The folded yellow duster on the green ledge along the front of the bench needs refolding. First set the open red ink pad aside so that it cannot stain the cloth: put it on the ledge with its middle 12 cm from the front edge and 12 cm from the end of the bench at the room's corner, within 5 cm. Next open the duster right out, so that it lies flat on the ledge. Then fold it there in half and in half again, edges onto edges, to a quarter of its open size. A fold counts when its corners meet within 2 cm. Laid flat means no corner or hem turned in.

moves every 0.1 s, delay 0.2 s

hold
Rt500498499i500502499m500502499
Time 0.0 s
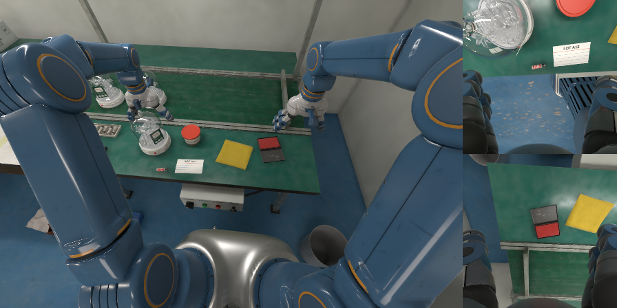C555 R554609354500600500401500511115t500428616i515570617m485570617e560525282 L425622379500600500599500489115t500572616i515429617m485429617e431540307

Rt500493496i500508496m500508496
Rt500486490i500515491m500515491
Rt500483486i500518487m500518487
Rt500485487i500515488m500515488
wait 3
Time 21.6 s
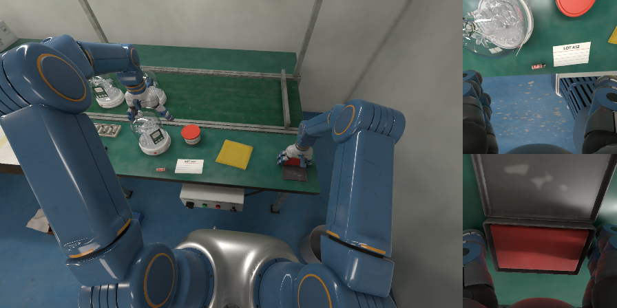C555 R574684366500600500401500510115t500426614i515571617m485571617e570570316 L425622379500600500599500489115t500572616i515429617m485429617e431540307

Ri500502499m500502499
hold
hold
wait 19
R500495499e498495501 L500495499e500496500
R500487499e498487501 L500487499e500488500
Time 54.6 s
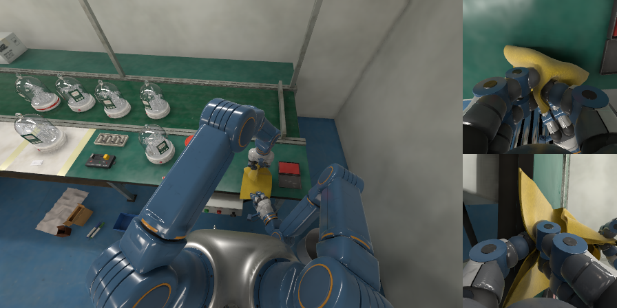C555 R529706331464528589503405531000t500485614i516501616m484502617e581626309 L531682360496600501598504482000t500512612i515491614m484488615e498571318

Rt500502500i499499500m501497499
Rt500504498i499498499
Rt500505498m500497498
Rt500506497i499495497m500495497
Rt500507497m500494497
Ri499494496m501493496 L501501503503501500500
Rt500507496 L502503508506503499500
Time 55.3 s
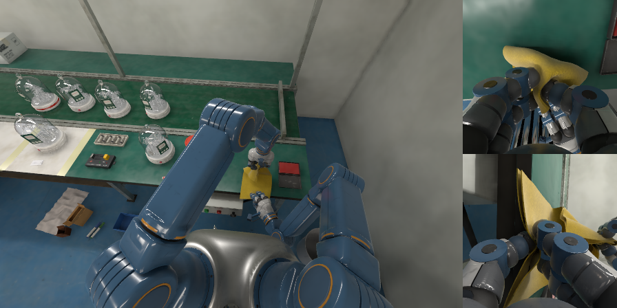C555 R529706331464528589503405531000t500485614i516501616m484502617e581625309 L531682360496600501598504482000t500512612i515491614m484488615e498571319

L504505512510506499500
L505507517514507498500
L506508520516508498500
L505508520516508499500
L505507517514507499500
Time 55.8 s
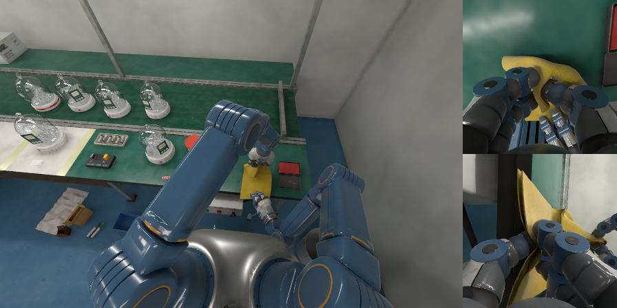C555 R529706331464528589503405531000t500485614i516501616m484501616e581625309 L533684366499598518596506474000t500512612i515491614m484488615e504573316

L504504513511505498500m501502499
L502503508507504499500t500498499
L501501504
L500500501501500500500
hold
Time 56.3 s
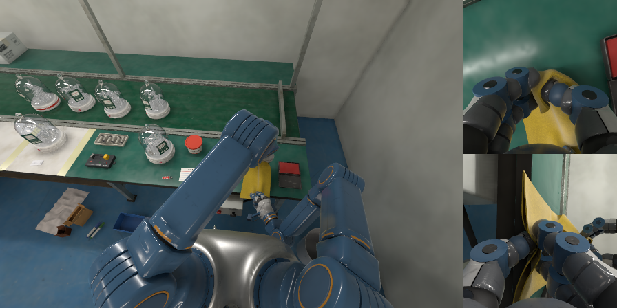C555 R529706331464528589503405531000t500485614i516501616m484501616e581625309 L535687373504593537593510465000t500512612i516491614m484489615e510576312

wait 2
Lt500501500i500499500m501500500
Lt500511503i500487503m501489502
Lt500523504i499479503m501480503
Lt500525503i499476502m500476502
Lt500520501
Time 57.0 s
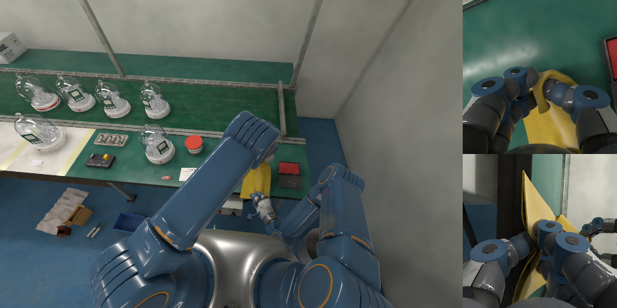C555 R529706331464528589503405531000t500485614i516501616m484501616e581625309 L535687373504593537593510466014t500520615i516484616m485482616e510576312

Lt500512500i500484500m500486500
Lm500492500
hold
hold
hold
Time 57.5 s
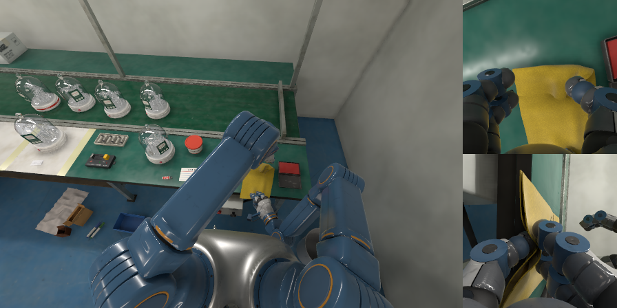C555 R529706331464528589504405531000t500485614i516501616m484501616e581625309 L535687373504593537593510466054t500540616i515463617m485463617e510576312

hold
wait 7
L496491498
L490480495
L483468492
L476462490500501500500
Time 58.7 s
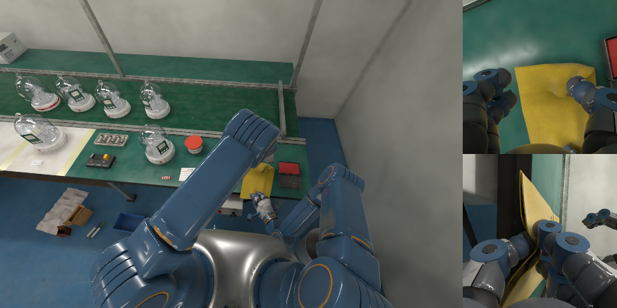C555 R529706331464528589504405531000t500485614i516501616m484501616e581625309 L533683372504593537593510466056t500540616i515461617m485462617e509571311

L465464491498508502500
L455470492496515504500
L446477494495520505500e437468516
L441482495494523505500e426475517
L438484495494523505500e422482513
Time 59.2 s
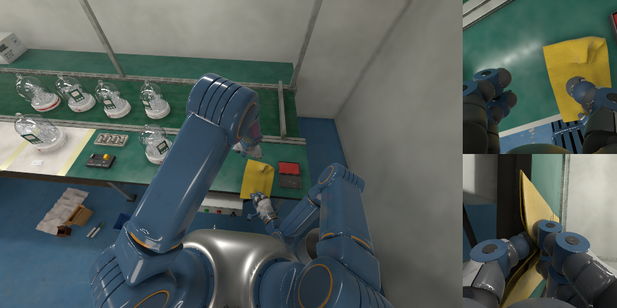C555 R529706331464528589504405531000t500485614i516501616m484501616e581625309 L512666368506594532584512448056t500540616i515461617m485462617e489550312

L438484494494523505500
L439483495494523505500
L439483495494523505500
L438484495494524505500
L439484495494523505500
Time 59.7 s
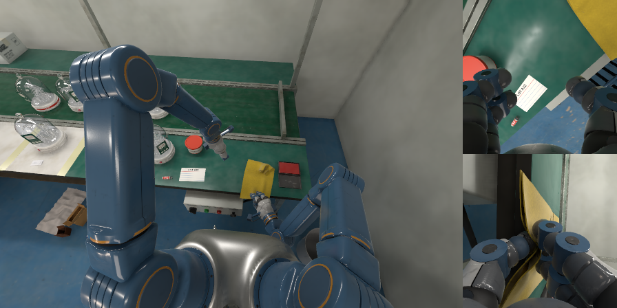C555 R529706331464528589503405531000t500485614i516501616m484501616e581625309 L479657365508598519553512416056t500540616i515461617m485462617e448543314

L439484495495523505500
L440484495495523505500
L443484495495522505500
L447486495495521505500
L453488495495518504500
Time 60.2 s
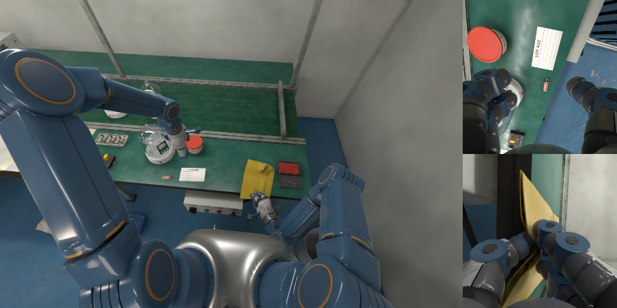C555 R529706331464528589503405531000t500485614i516501616m484501616e581625309 L446648362505600506511506401056t500540616i515461617m485462617e424542305

L462490496496515503500
L478494498498509502500
hold
hold
L500500500
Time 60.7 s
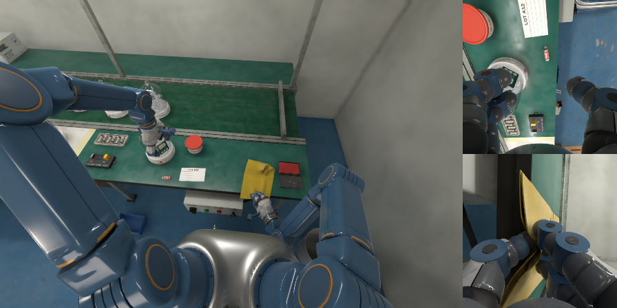C555 R529706331464528589503405531000t500485614i516501616m484501616e581625309 L430644361501600500489500401056t500540616i515461617m485462617e418542300

R500498501
R500489503497500500500
R500477505492500501500
R501463508487499502500t500504498i499496498m501496498
R501454510484497502500t500502499i499498499m501499499
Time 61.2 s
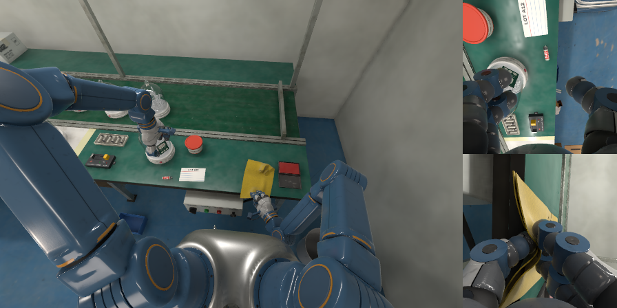C555 R529701332464533587504407537000t500485614i516501616m484501616e582618311 L430644361500600500489500401056t500540616i515461617m485462617e417542300

R501454512486490500500t500503499m501498499
R501458512490483499500i499497498m501497498
R502458514492480499500t500505498i499496498
R502457515492480498500t500506497i499495497m501495497
R502457515491479498500i499494496m501494496
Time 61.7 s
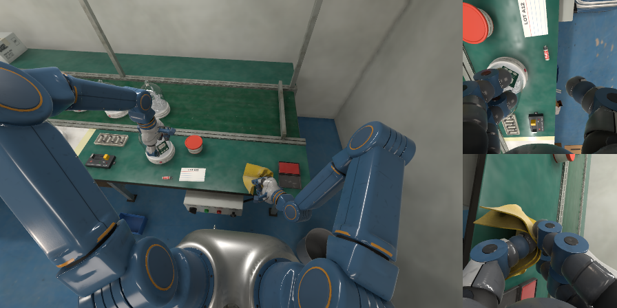C555 R530676339447551568494418557000t500485615i516502617m484502617e585577311 L430644361500600500489500401056t500540616i515461617m485462617e418542300

R500458516491479498500t500507496m501493495e500450475
R497462516492480498500i499493496m501493496e491460482
R492465516492480498500e476468493
R483470515494479497500e466476502
R474475513496478496500
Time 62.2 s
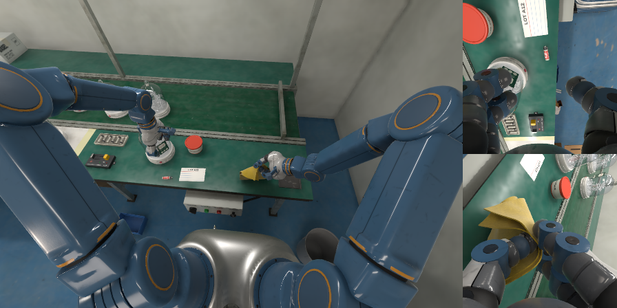C555 R528655348429561535468428562000t500486614i516502616m484502617e580550301 L429644361500600500489500401056t500540616i515461617m485462617e417542301

R466479512497478496500t500506497i499495497m501495497
R462482512498479496500t500505497
R460483511498479497500t500502499i499498499m501498499
R460483511497479497500
R460483511497479497500
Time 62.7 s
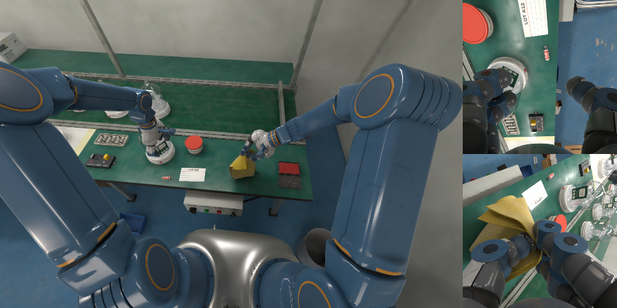C555 R510643355426568501440434546000t500485615i516501616m484501616e559546306 L430644361500600500489500401056t500540616i515461617m485462617e418542300

R460483511498479497500
R461483511498479497500
R463484511498481497500
R468487509499484498500
R474489507499487498500t500503499
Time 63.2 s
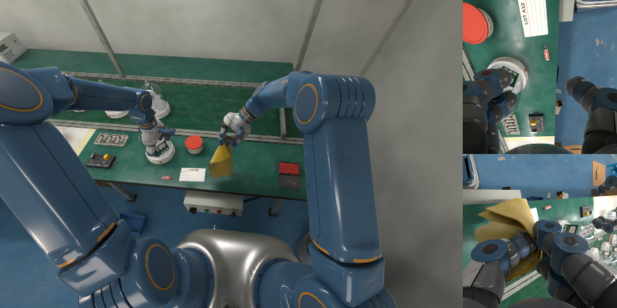C555 R489634361437571470423441522000t500485615i516502616m483502616e538555313 L430644361500600500489500401056t500540616i515461617m485462617e418542300

R482492505499490499500
R488494503500493500500
R493496501500497500500e490507501
hold
R500500499500500500500
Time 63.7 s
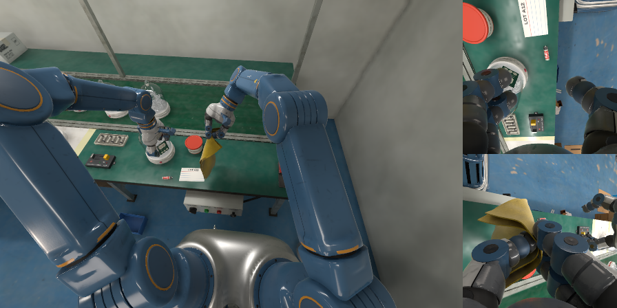C555 R479630364444572459419443509000t500485615i516502617m483502616e528563316 L430644361500600500489500401056t500540616i515461617m485462617e418542300

hold
hold
hold
hold
hold
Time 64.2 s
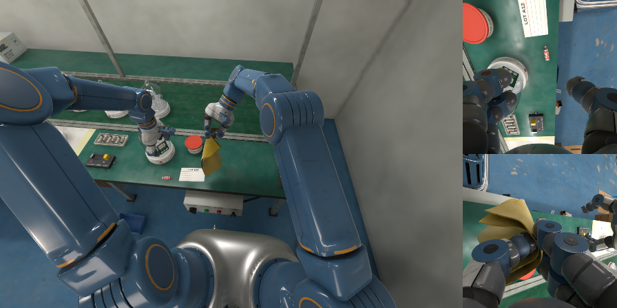C555 R479630364444572459419443509000t500485615i516502617m483502617e528563316 L430644361500600500489500401056t500540616i515461617m485462617e418542300

hold
hold
hold
hold
hold
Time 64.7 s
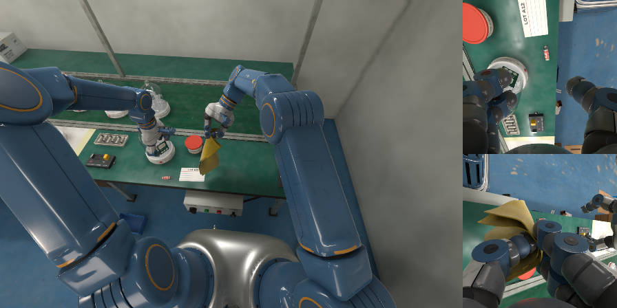C555 R479630364444572459419443509000t500485615i516502617m483502617e528563316 L430644361500600500489500401056t500540616i515461617m485462617e418542300

hold
hold
hold
hold
hold
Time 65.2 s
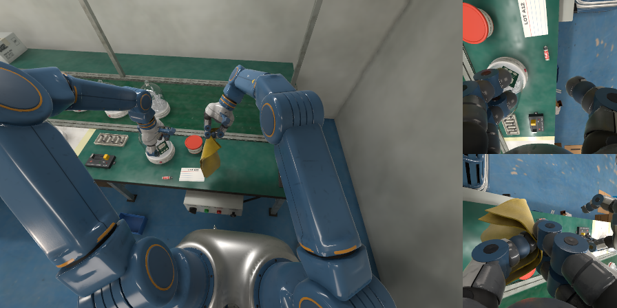C555 R479630364444572459419443509000t500485615i516502617m483502617e528563316 L430644361500600500489500401056t500540616i515461617m485462617e418542300

hold
hold
hold
hold
hold
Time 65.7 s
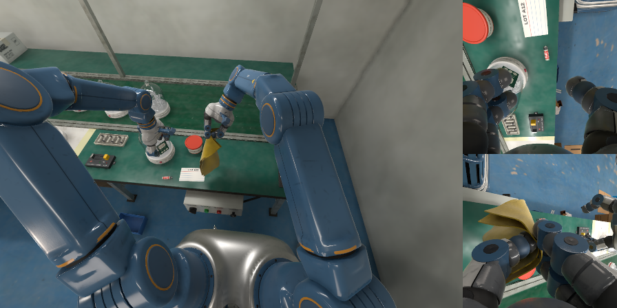C555 R479630364444572459419443509000t500485615i516502617m483502617e528563316 L430644361500600500489500401056t500540616i515461617m485462617e418542300

hold
hold
hold
hold
hold
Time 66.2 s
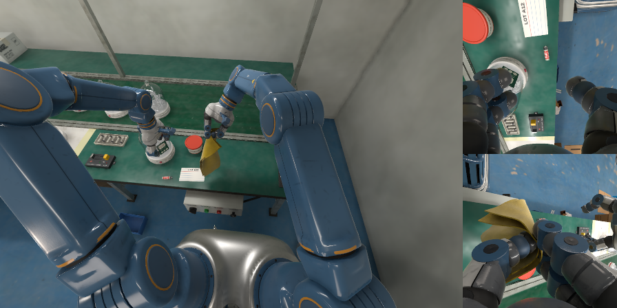C555 R479630364444572459419443509000t500485615i516502617m483502617e528563316 L430644361500600500489500401056t500540616i515461617m485462617e418542300

hold
hold
hold
hold
hold
hold
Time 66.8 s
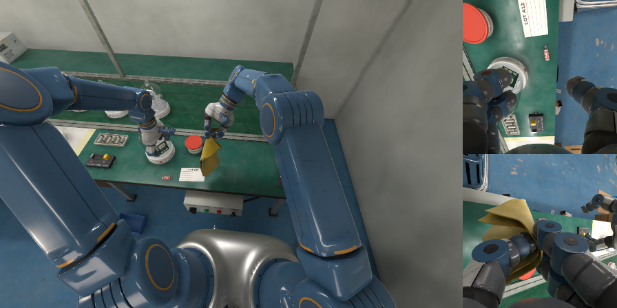C555 R479630364444572459419443509000t500485615i516502617m483502617e528563316 L430644361500600500489500401056t500540616i515461617m485462617e418542300

hold
R501504501500495500500
R501510502500490500500e489523505
R502515503500486500500
R503518503500484500500
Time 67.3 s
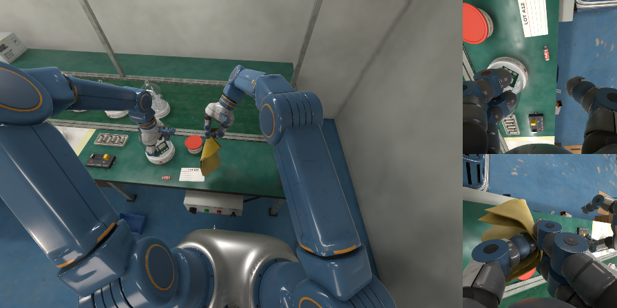C555 R480631365447572456418443505000t500485615i516502617m483502617e526568318 L430643361500600500489500401056t500540616i515461617m485462617e417542301

R509522501500485500500i499497498m501497498
R516524499500489500500t500504498i499496498
R524526498t500503498i499497498
R529528497500500500500e508498503
R532529497500503500500i499496498e511494502
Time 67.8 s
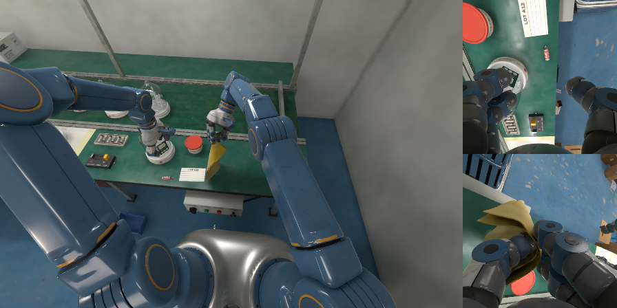C555 R485643365459572445419443485000t500486615i516502617m483502617e525587321 L430644361500600500489500401056t500540616i515461617m485462617e418542300

R532530497500505500500i499497498
R531531497500506500500t500503499i499496498
R530532496500507500500i499497498
R530532496500507500500i499496498
R529531496501506499500
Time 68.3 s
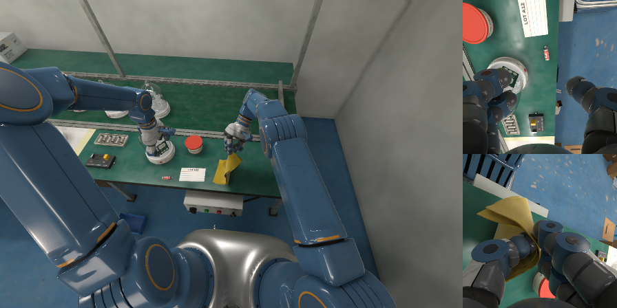C555 R502660363454572448419442492000t500486615i516502617m483502616e533586323 L430644361500600500489500401056t500540616i515461617m485462617e417542300

R527529497501505499500
R523524498500505500500
R514514498i499497498
hold
hold
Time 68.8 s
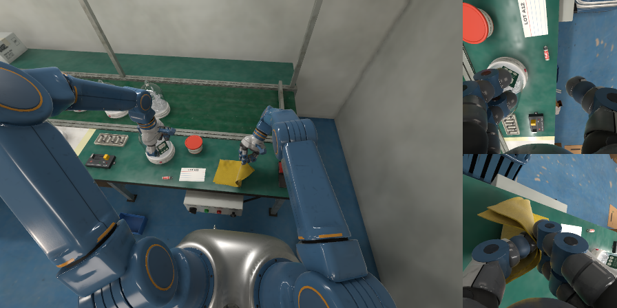C555 R516675362449572453418442501000t500485615i516502617m483502616e541592324 L430644361500600500489500401056t500540616i515461617m485462617e417542300

hold
R500500500
hold
hold
hold
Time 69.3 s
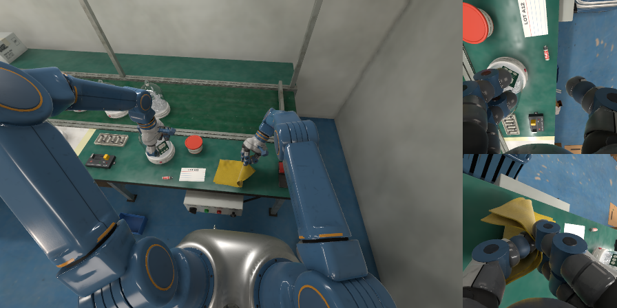C555 R517676362449572453418442500000t500485615i516501616m483502616e540592324 L430644361500600500489500401056t500540616i515461617m485462617e417542300

hold
hold
R507507499500501500500
R516515498500503500500
R523522497500504501500
R528526497501504501500
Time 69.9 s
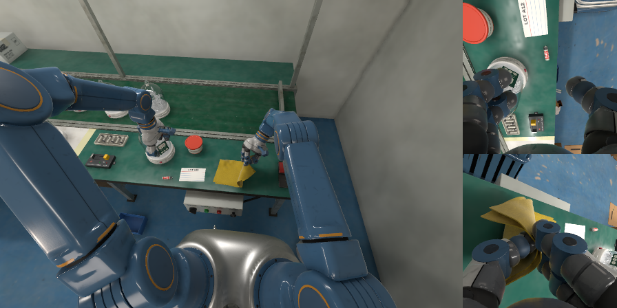C555 R519678362449572454418443501000t500485615i516501616m483502616e543594324 L430644361500600500489500401056t500540616i515461617m485462617e418542300

R530529496501504501500
R530528496500504501500
R528525497
R524521498500502500500
R518515498500502500500
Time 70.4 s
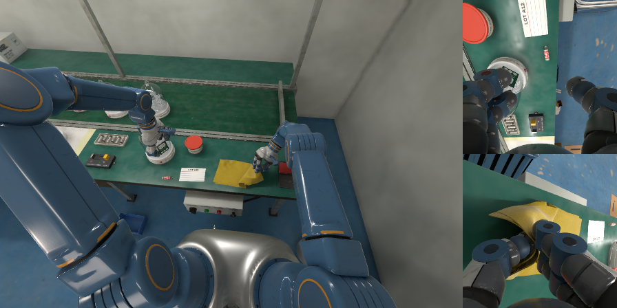C555 R534693360444571458420441507000t500485615i516501616m483502616e553608323 L430644361500600500489500401056t500540616i515461617m485462617e418542300

R512510498
R506505499
hold
hold
hold
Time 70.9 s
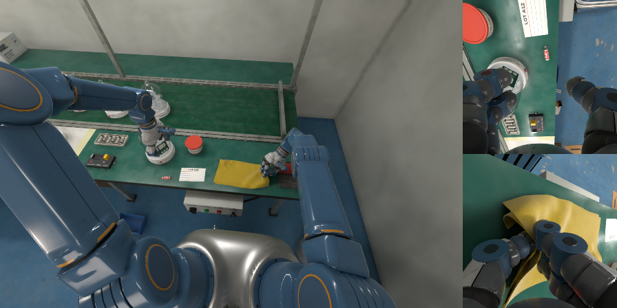C555 R541699359443571459420441509000t500485615i516501616m483502616e557614321 L430644361500600500489500401056t500540616i515461617m485462617e417542300

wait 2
R498494499500505498500
R496488498499510496500e499462506
R494484498499512495500
R493483497499513494500
R495486497499511495500
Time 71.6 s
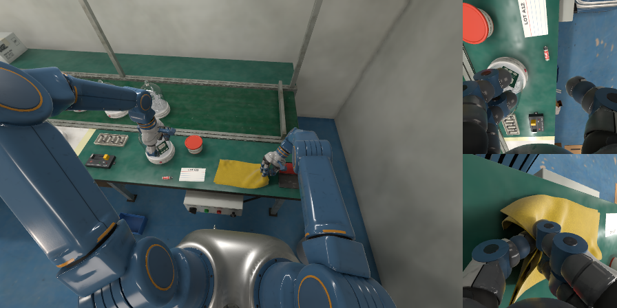C555 R540696358442573464419444517000t500485615i516501616m483502616e556602323 L430644361500600500489500401056t500540616i515461617m485462617e418542300

R497490498499508497500
R498495499
R500498500500501499500
hold
hold
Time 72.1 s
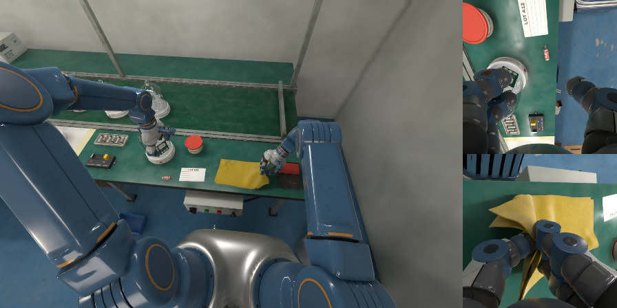C555 R538690358442576471419450530000t500485615i516501616m483502617e554592323 L430644361500600500489500401056t500540616i515461617m485462617e417542300

hold
hold
R501507502498500495500
R502515504496500490500
R501516504496500489500
R501513503497500491500
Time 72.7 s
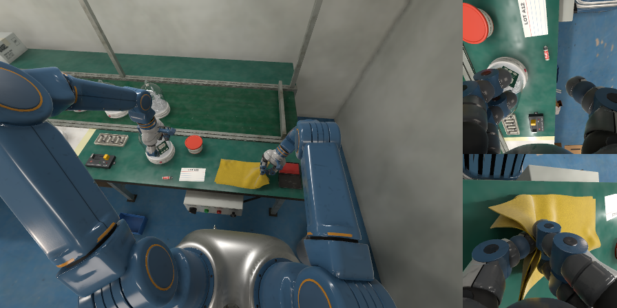C555 R538693358446579470416455531000t500485615i516501616m483502617e551595324 L430644361500600500489500401056t500540616i515461617m485462617e417542301

R501507501499500495500
R501502500500500498500
hold
hold
hold
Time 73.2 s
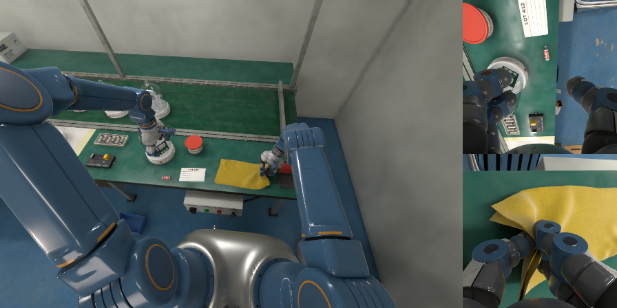C555 R539697359455583466412466533000t500485615i516501616m483502617e548599324 L430644361500600500489500401056t500540616i515461617m485462617e418542300

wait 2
Ri499498499m501497499
Rt500499499i499504501m501504501
Rt500491501i499516503m501516503
Rt500486501i499525501m501524501
Rt500487501i499521500m501522501
Ri499519499
